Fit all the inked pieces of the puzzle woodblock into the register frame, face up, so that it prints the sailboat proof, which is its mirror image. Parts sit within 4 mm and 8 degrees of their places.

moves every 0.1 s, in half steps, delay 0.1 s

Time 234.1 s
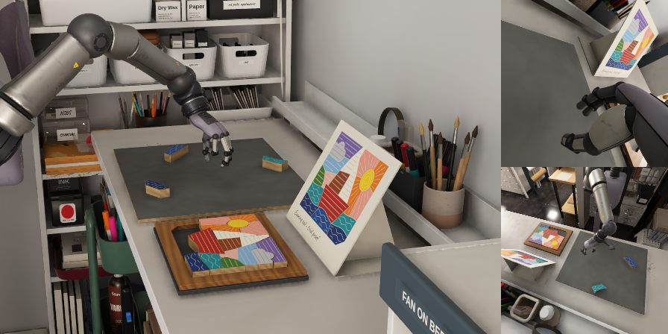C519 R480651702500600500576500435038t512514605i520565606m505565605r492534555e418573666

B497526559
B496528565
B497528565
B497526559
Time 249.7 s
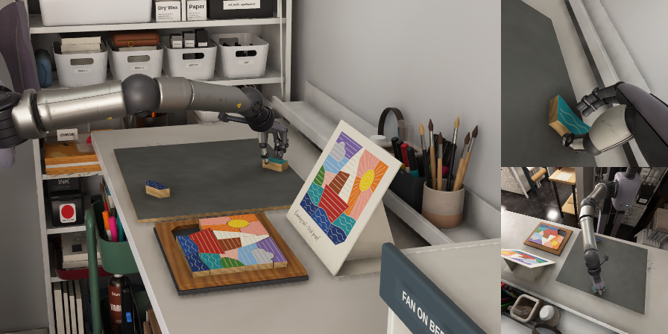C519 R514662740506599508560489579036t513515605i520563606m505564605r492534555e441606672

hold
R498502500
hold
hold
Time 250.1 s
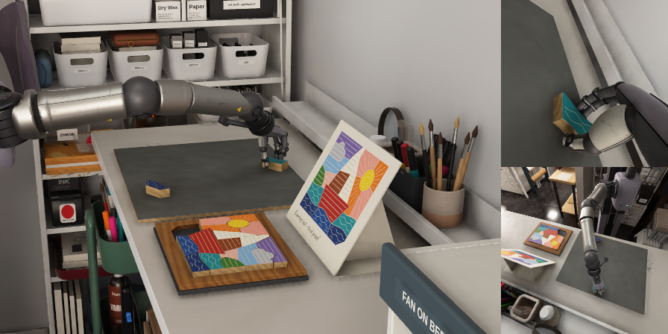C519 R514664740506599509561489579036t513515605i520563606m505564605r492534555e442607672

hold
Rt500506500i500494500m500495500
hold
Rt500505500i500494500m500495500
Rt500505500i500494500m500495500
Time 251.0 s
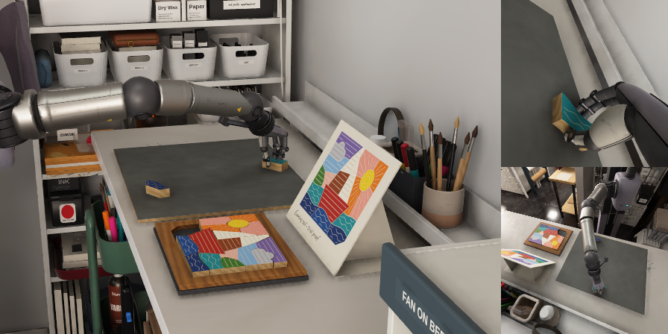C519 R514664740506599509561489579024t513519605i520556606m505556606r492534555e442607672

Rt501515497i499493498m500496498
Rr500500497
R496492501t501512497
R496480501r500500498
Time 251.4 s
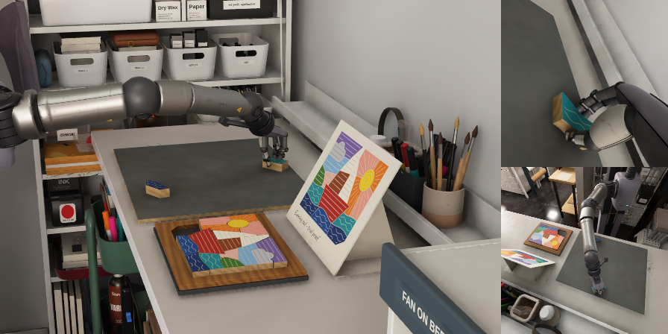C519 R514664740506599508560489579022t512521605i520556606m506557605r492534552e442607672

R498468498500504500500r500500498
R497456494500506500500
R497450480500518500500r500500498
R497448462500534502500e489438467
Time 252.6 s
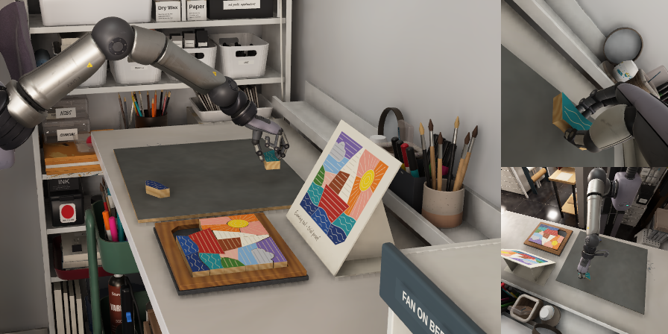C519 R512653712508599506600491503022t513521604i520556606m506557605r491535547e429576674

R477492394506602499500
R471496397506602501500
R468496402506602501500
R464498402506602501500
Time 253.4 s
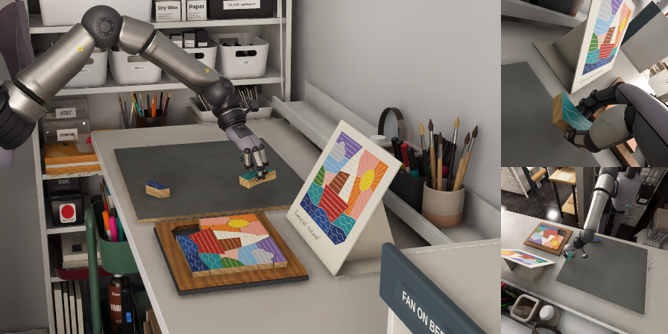C519 R503652678514599502544496410022t513521604i520556606m506557605r491536547e422571684

R449500410510600501500
R445500413510600501500
R443500413512600498500
R439500412512600498500e516500457
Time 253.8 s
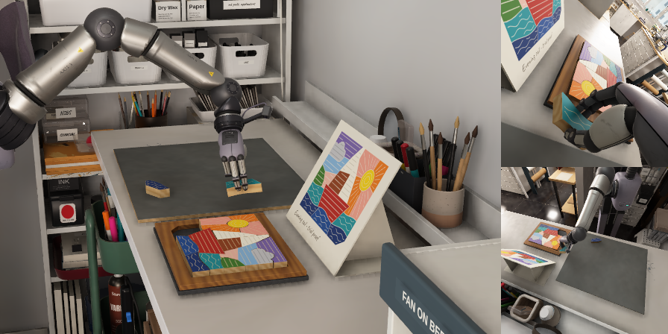C519 R495652663515599500489502401022t513521604i520556606m506557605r491536547e423572682

R437498412512600496500e513496448
R435498412514600496500
R431498415514600496500
R428500417514600496500
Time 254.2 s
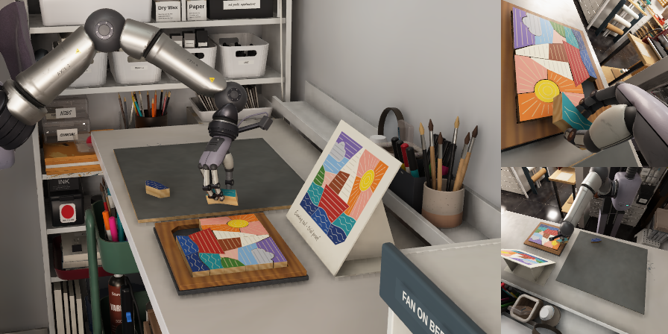C519 R485652649518598499438510422022t513521604i520556606m506557605r491536547e425572674

R428500421514594496500
R433504429514586496500
R443506441512572496500e496492460
R456510458508554497500e500498484
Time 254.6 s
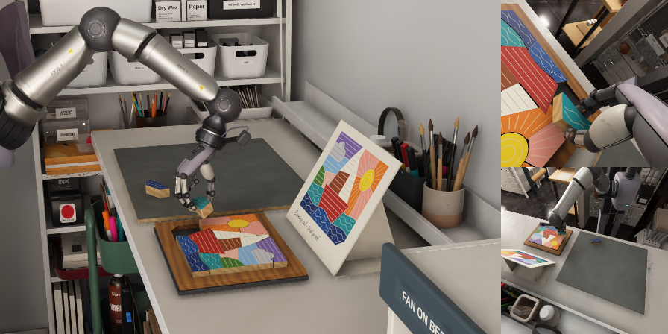C519 R474653636519598497408517464022t513521604i520556606m506557605r491536547e425570665

R470508474504534497500e502502500
hold
hold
hold
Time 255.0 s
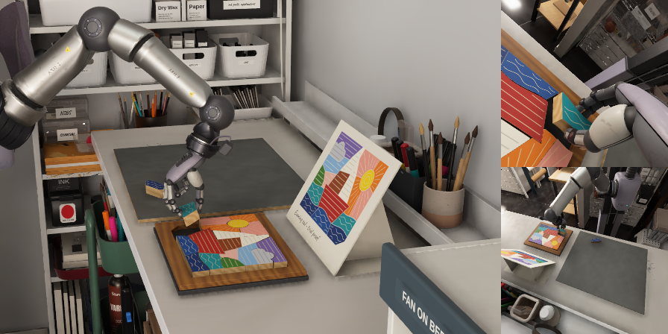C519 R470654631520598496403519483022t513521604i520556606m506557605r491536547e425569663

R498500500
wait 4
R498498502
hold
hold
R496502503502502500500
R496508503
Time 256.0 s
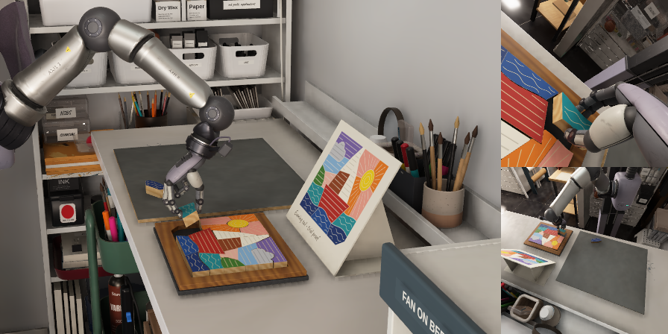C519 R470655631519598496403518484022t513521604i520556606m506557605r491536547e425570663

R496512501
R498512500500502500500
R498512500
R498512502
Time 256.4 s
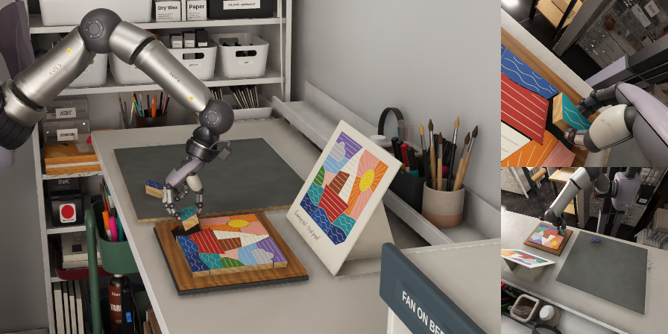C519 R470657631519598496403519485022t513521604i520556606m506557605r491536547e425570663

R498512502
R498512502
R498508500
R496506501
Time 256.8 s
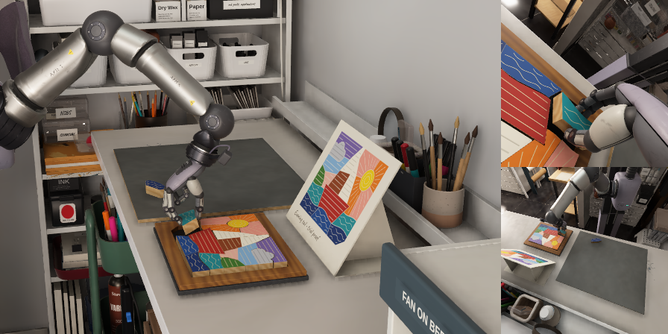C519 R470659632519598496403518485022t513521604i520556606m506557605r491536547e426571663

R496504501
R496506501
R498508500
R500508500
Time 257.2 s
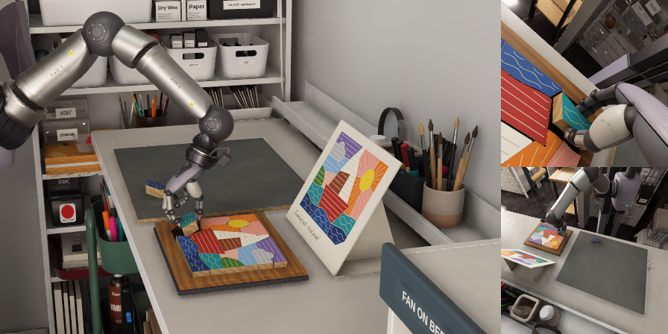C519 R470660631519598496403519485022t513521604i520556606m506557605r491536547e427572663

R502506502
R507502503
R507502505
hold
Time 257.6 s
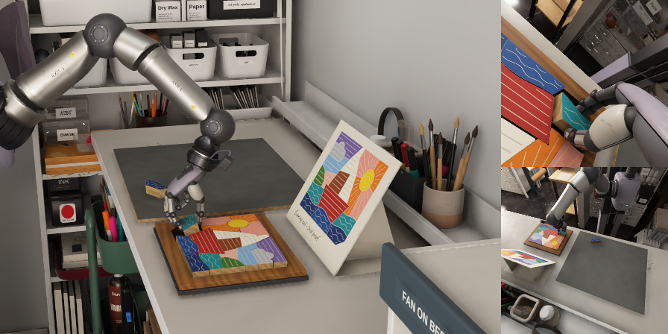C519 R470661632519598496403519485022t513521604i520556606m506557605r491536547e428573663

hold
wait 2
Rt501506499i500496499m500497499
Rt500499500i500499500m500499500
Rt500499500i500502500m500502500
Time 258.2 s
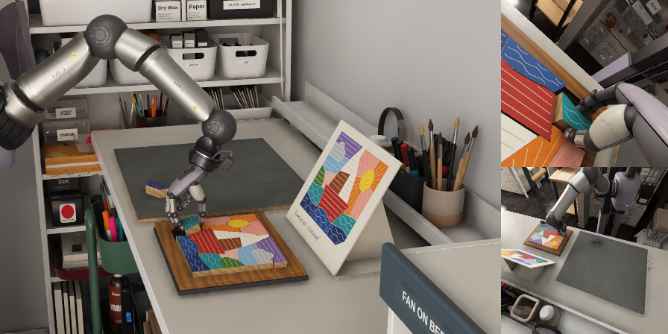C519 R471662632519598496403519485022t513521605i520556606m506557605r491536547e428573663

Rt500498500i500503500m500503500
Rt500497500i500504500m500504500
Rt500496500i500506500m500504500r500499502
Rt500498500i500504500r500499504
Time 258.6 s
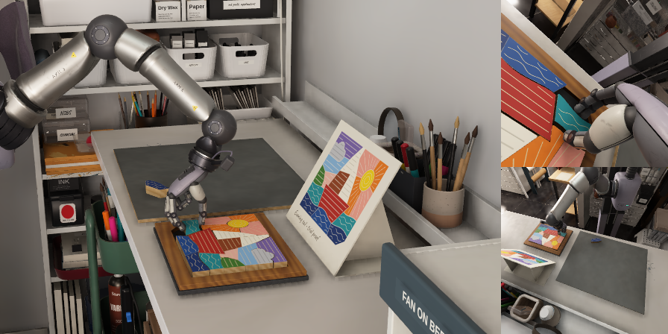C519 R471661632519598496403519485028t513518605i520559606m506560605r491536547e428573663

Rr501499504
Rr501499505
Rr500499505
hold
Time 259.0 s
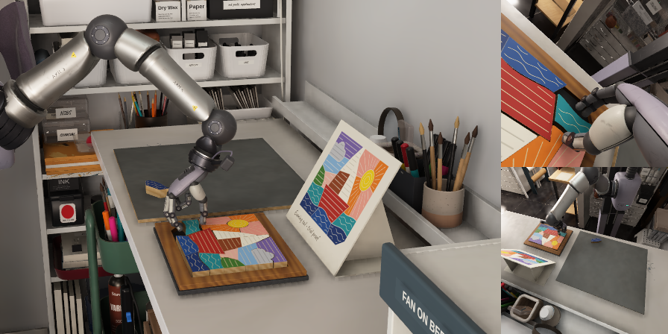C519 R471661632519598496403519485034t513516605i520563606m506562605r492534551e428573663

Rr500500502
hold
hold
R498484500t500492500i500508500m499508500
R498470500
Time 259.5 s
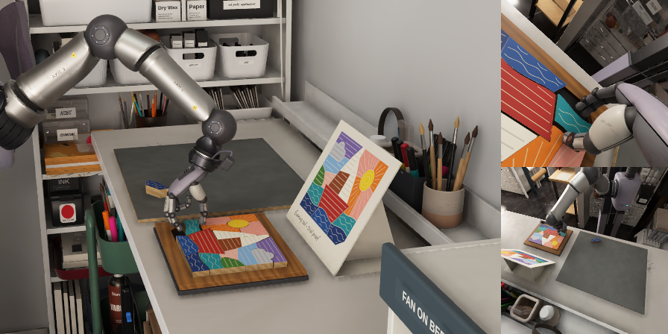C519 R471661632519598496403519485034t513516605i520563606m506563605r492534555e428573663

R496464501501500504500
R490472499499500510500
R477482497499500522500
R465492495499500536500
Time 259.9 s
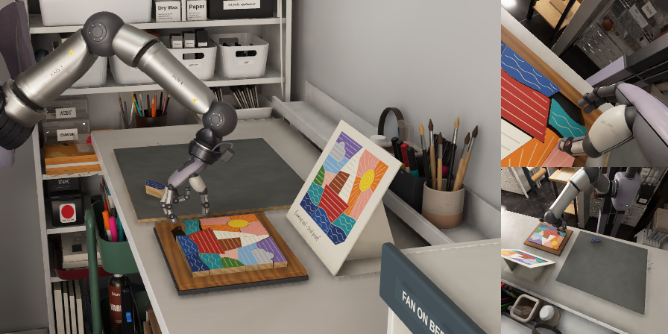C519 R470657632516599496402515485049t513509605i520570606m505570605r492534555e427572663

R452496491501500550500
R446498490500500557500
R452500491501500550500
R463500495499502538500
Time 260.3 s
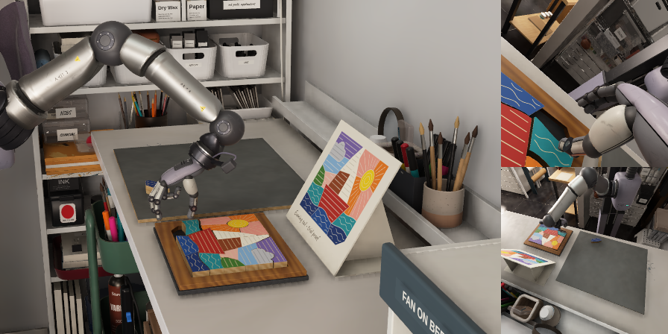C519 R462656630490599496402489485049t513508605i520570606m505570605r492534555e430577663

R477500497499502524500
R488498500
R494498501501500504500
hold
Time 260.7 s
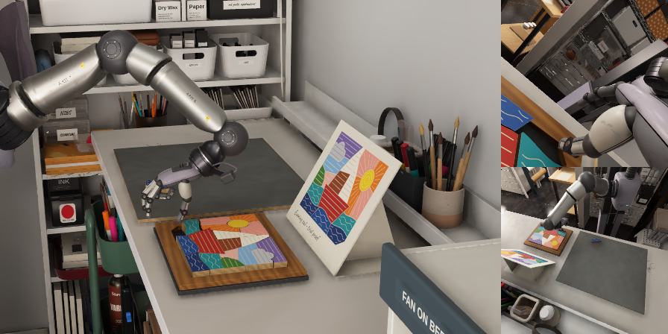C519 R458656630476597496404476486049t513508605i520570606m505570605r492534555e433581663

hold
R498510500
R498520500e507510491
R500526500
R500524500
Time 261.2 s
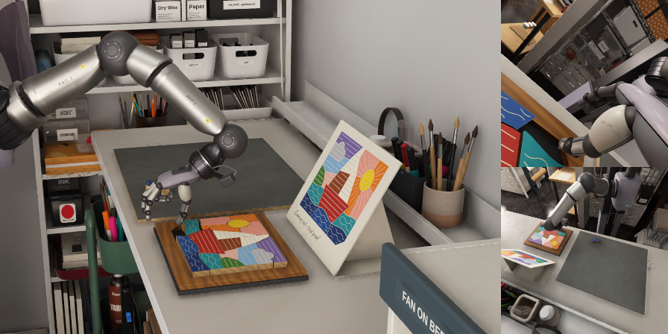C519 R458658630476597497404476486049t513508605i520570606m505570605r492534555e434582662

R502518502
R505510503
R507504503
R508500501
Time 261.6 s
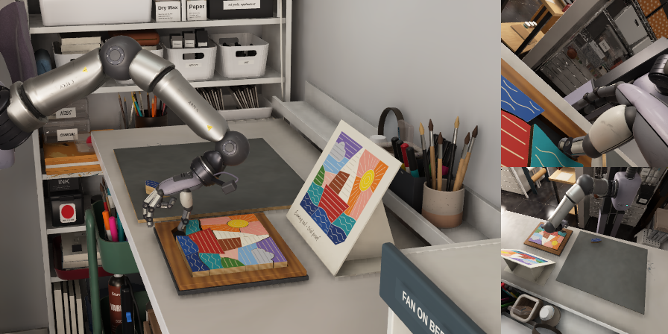C519 R459661630476597496404476485049t513508605i520570606m505570605r492534555e435584662

R506500501
R504498501
hold
hold
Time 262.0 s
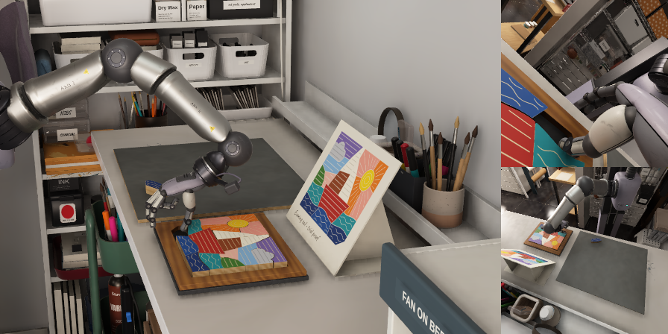C519 R460661630476597496404476486049t513508605i520570606m505570605r492534555e436585661

hold
R498484500t500505500i500497500m500495500
R498468502
R497454507500498500500i500496500
R492450517502494498500i500499500m500499500
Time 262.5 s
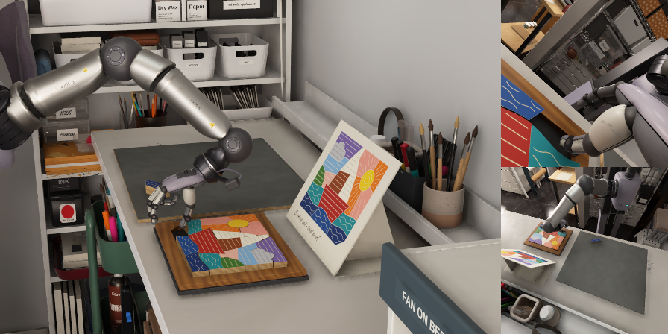C519 R460659630476597496404476485042t513512605i520568606m505566605r492534555e435584661

R488454542503488495500t500506499i499497499m500497499r500500499
R480462572505480493500t500502500m500499500r500500501e460446542
R471474609508468489500t500499500i500499500r500500501e448438562
R463484639510460486500e436436576
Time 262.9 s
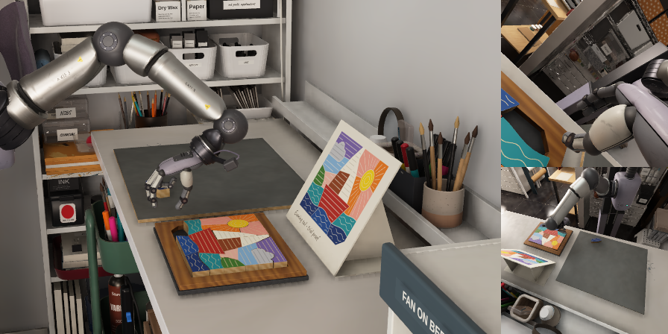C519 R459652637479598497405479478036t513516604i519565605m505564605r492534555e431577666

R460492655510454484500e427442585
R457496664510452484500e423452586
R457498666508452483500e421462584
R456498662508452483500e418474589
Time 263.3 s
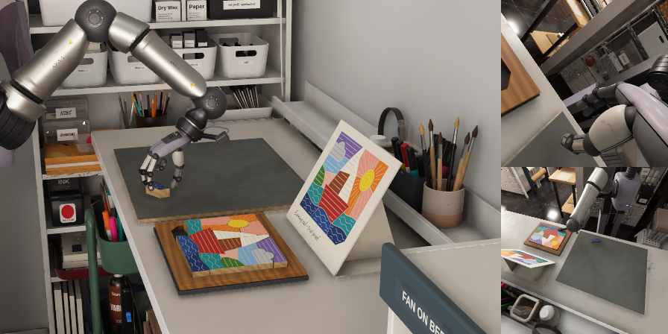C519 R453651662488599498412489453039t513514604i520565606m505565605r492534556e420567679

R459502651506456485500e423486586
R463506635506460487500e434494574
R470510603505470489500e453500553
R478512572503480493500
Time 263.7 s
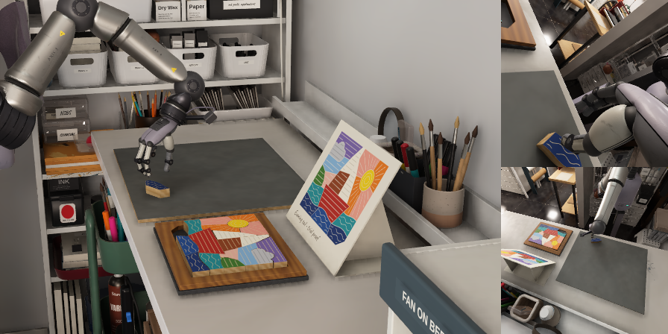C519 R448652686498600499426498433039t513514604i520565606m505565605r492534556e407564693

R486508540501488496500
R493504519
hold
hold
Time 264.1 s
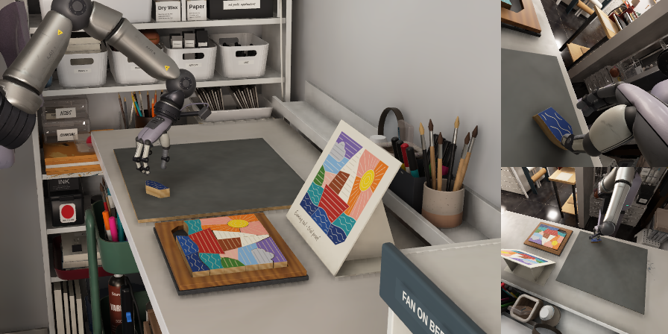C519 R446653693500600500431500428039t513514604i520565606m505565605r492534556e403565697

hold
R498516500
R498532500
R498542500
R500542502
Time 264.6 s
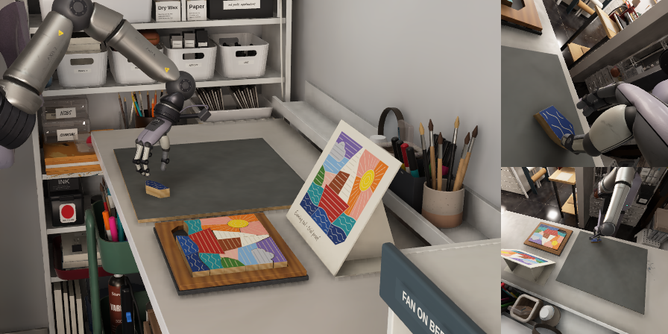C519 R446655693500600500431500428039t513514604i520565606m505565605r492534556e404566698

R498536502
R498530500
R498522500
R498516500
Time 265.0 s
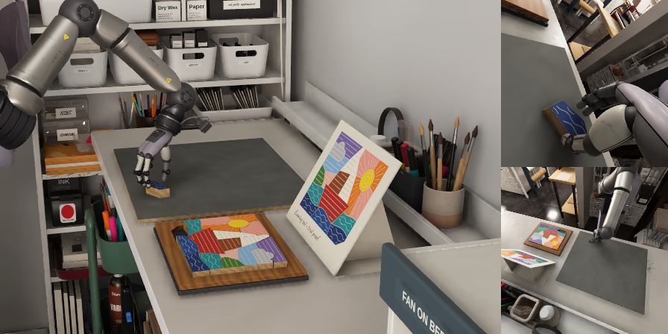C519 R446662693500600500431500428039t513514604i520565606m505565605r492534556e407569700

hold
hold
hold
hold
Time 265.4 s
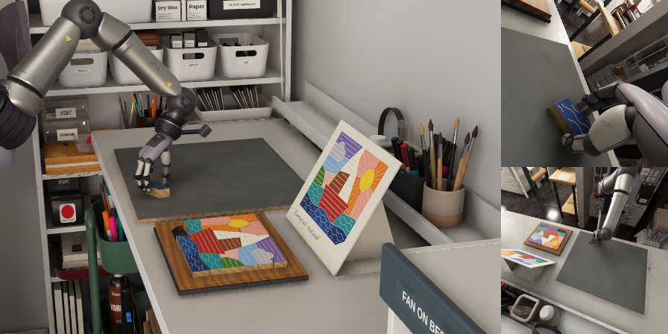C519 R446664693500600500431500428039t513514604i520565606m505565605r492534556e408570700

Rt500505500i500495500m500495500
hold
Rt500505500i500494500m500495500
Rt500504500i500494500m501495500
Rt500504500i500494500m501495500
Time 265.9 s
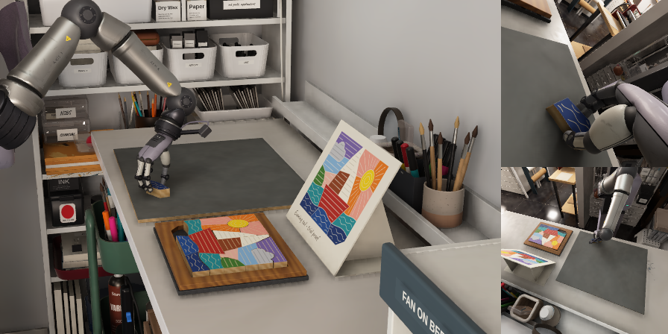C519 R446664693500600500431500428029t513518605i520559606m505560605r492534556e408570700

Rt500501500i500499500m500499500
Rt500506499i499498499m500498499r500500499
Rt501511497i499496498m499497498r500500497
Rt501513497i499495498m500495498
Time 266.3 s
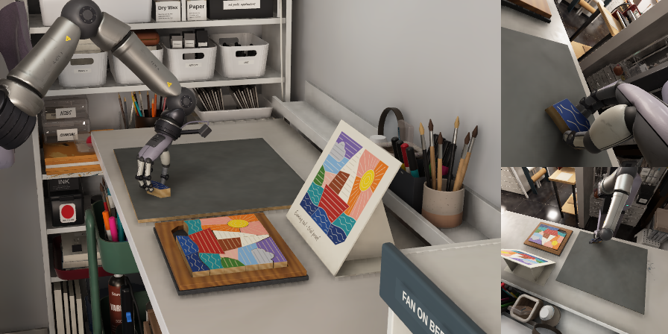C519 R446664693500600500431500428027t513518605i520558606m505558605r492534555e408570700

Rt501511497r500500497
R498492500t501511498i500493499m500494498
R498480500r500500498
R499468496r500500498
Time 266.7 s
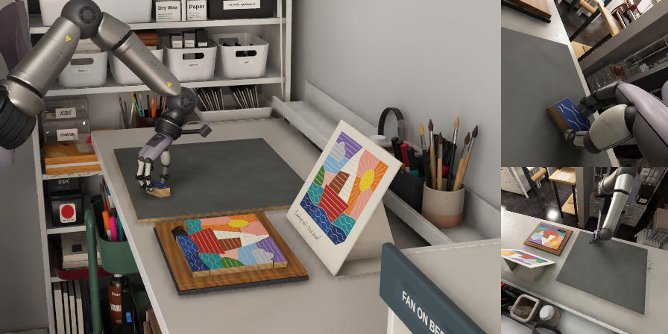C519 R446663693500600500431500428026t513520604i520557605m506558605r492534552e407570700

R501458490500502500500
R506454473500508498500t501512497r500500498
R514450445500516498500e499472462
R523458410499524496500e513474448
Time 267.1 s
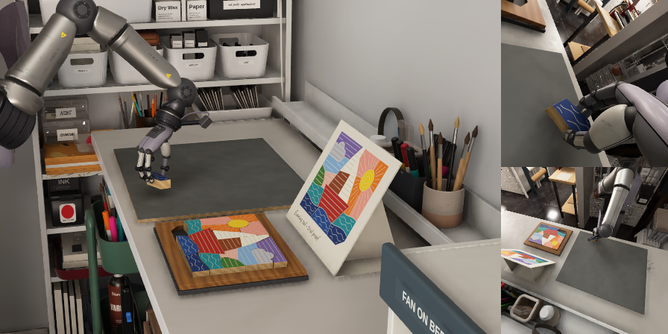C519 R447657691501600500429500429025t513519604i521557605m506558605r492534549e405567699

R534472374501532494500r500501498e529480433
R541486351501538492500e542488427
R544494338501542490500e551498420
R545498336501542490500e555506415
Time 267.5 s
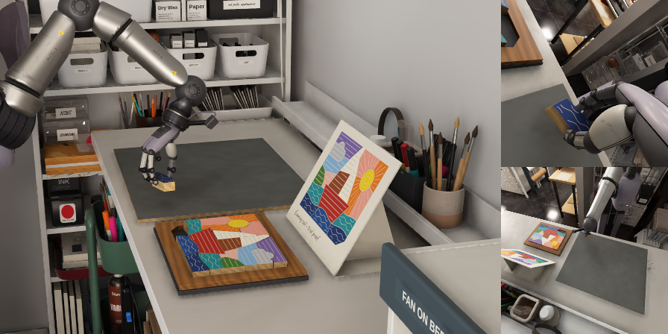C519 R453653671504600500418504443025t513520604i521557605m506558605r492535547e409563689

R545502334501542490500r500501500e558514411
R544506340501540492500e558522409
R540510353501538492500
R531512378501532494500
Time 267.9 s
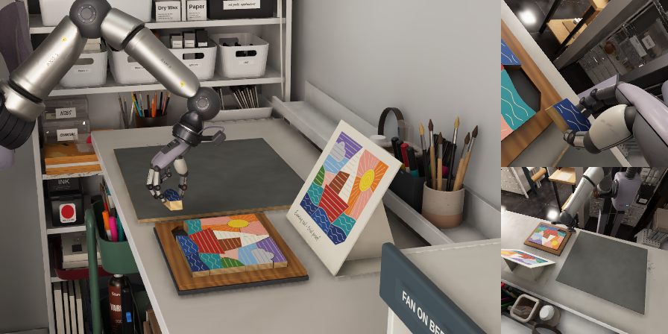C519 R460653645509600500407508464025t513520604i521557605m506558605r492536547e418565674

R521512410499524494500
R512510444499514496500
hold
hold
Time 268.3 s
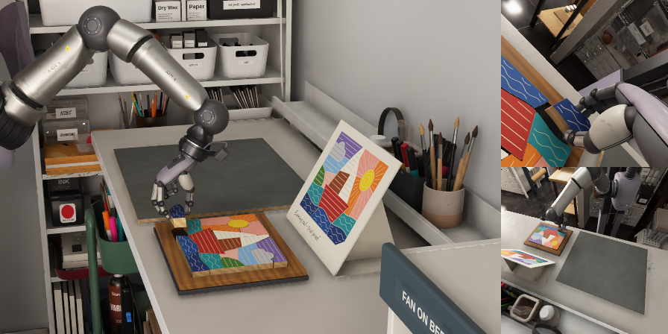C519 R464655630511599499403511476025t513520604i521557605m506558605r492536547e424569664

hold
hold
R498504500500502498500
R498510502500504500500
R498514502500504500500t502512498r500501499
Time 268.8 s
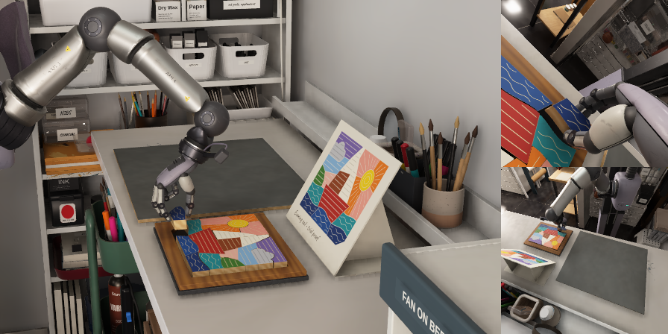C519 R465656629512599499403512477025t513520604i521557605m506558605r492536547e425570664

R498514502
R498514502
R498514500
R500510500
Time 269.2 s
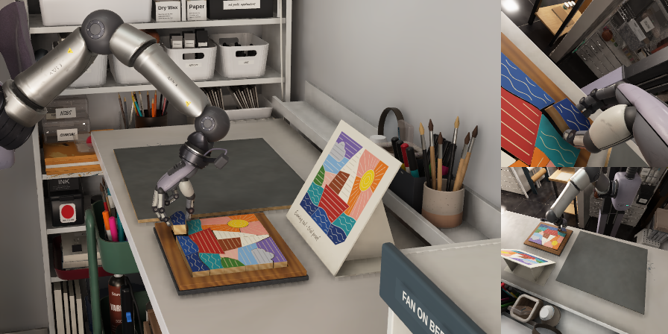C519 R465658629512599499403511479025t513519605i521557605m506558605r492537546e426571663

R502506498
R504502497
hold
R500502500
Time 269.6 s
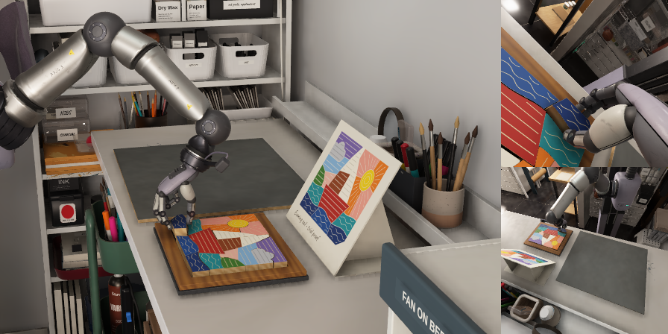C519 R465660629512599499403511479025t513519605i521557605m506558605r492537546e427572663

R498506500
R498508500
hold
R498502502
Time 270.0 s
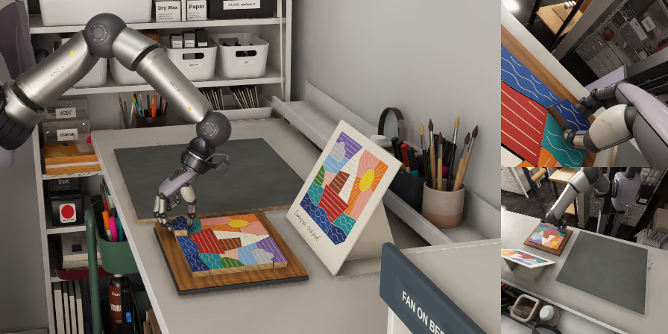C519 R465661629512599499403511478025t513519605i521557605m506558605r492537546e428573663

hold
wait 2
Rt501509498i499495499m499496499
Rt500503500i500498500m500499500
Rt500499500i500501500m500501500
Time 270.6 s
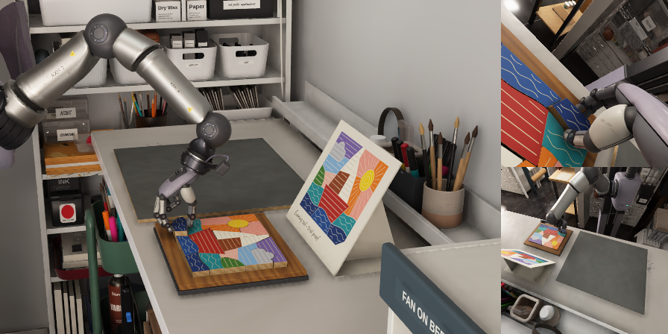C519 R465661629512599499403511479026t513519605i521557606m505558605r492537546e428573663

Rt500498500i500502500m500502500
Rt500497500i500503500m500503500
Rt500496500i500504500m500504500
Rt500497500i500504500r500499504
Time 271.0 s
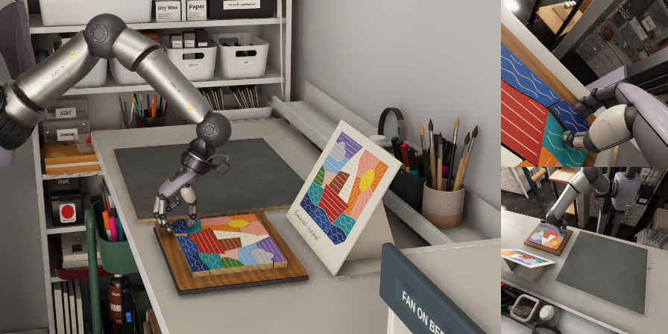C519 R465661629512599499403511479030t513517605i521560606m505560605r492537546e428573663

Rt500499500
Rr500499504
Ri499500500r500499504
Rr500499504
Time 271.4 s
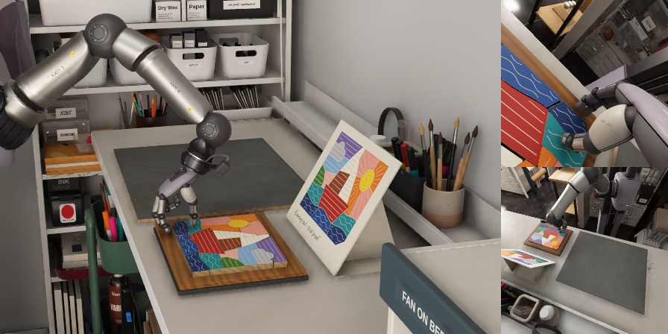C519 R465661629512599499403511479036t513514605i521563606m505563605r492535550e428573663

Rr500499504
hold
hold
Re503504508
